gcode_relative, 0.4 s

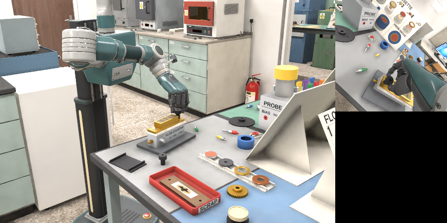R 450 -67 111, 0 0 -100, 100 -9 0, 6, tips 5 32 124, 25 62 125, 6 44 70, -9 41 62, -22 40 56. Base. Camera 1084 -1032 524, -54 77 -34, 82 57 -2

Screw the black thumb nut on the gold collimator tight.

G91 G1 X0.0 Y0.0 Z0.0 A0.0 B0.0 C0.0 S0.0
M100 (thumb) 4.4 -0.1 0.1
M100 (index) -4.4 0.7 0.7
